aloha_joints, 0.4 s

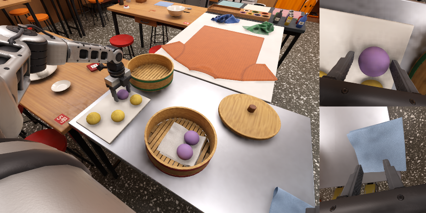R joints 82 72 -107 121 -99 62 53, 343 -261 876, 2 17 -99, -6 -98 -17, 40. L joints 75 58 -106 60 98 -62 -93, 469 480 808, -1 0 -100, 100 -7 -1, 72. Torso joints 449. Base. Head 32 48. Camera 107 42 1321, 57 35 -74, 53 -85 0
[1.310, 1.013, -1.851, 1.047, 1.708, -1.075, -1.618, 0.65, 1.435, 1.251, -1.867, 2.112, -1.734, 1.089, 0.931, 0.37, 0.449, 0.000, 0.000, 0.000, 0.557, 0.839]

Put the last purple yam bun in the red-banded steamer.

[1.311, 1.014, -1.851, 1.048, 1.707, -1.076, -1.618, 0.60, 1.435, 1.251, -1.867, 2.112, -1.734, 1.089, 0.931, 0.37, 0.449, 0.000, 0.000, 0.000, 0.555, 0.838]
